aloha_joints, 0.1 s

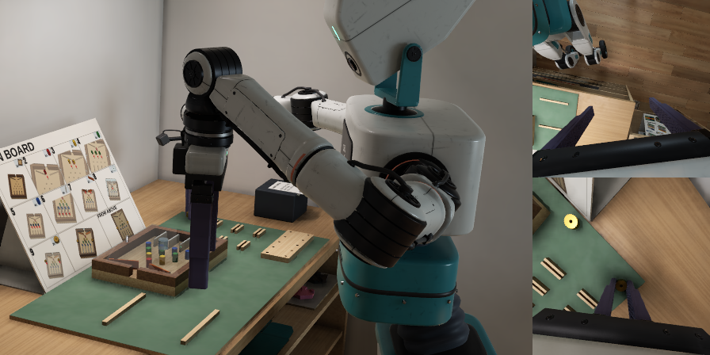R joints 80 66 -91 47 -86 80 -37, 462 -635 23, 0 0 -100, 30 -95 0, 24. L joints 122 72 -90 110 -69 115 -137, 359 361 289, 0 0 -100, 0 100 0, 128. Torso joints 330. Base. Camera 280 1494 733, 0 -96 -27, -100 -2 7
[2.134, 1.256, -1.577, 1.917, -1.204, 2.000, -2.399, 1.00, 1.402, 1.160, -1.582, 0.827, -1.508, 1.403, -0.642, 0.19, 0.330, 0.000, 0.000, 0.000]

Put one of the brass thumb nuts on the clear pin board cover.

[2.134, 1.257, -1.576, 1.918, -1.204, 2.000, -2.399, 1.00, 1.434, 1.172, -1.577, 0.846, -1.523, 1.437, -0.647, 0.00, 0.330, 0.000, 0.000, 0.000]
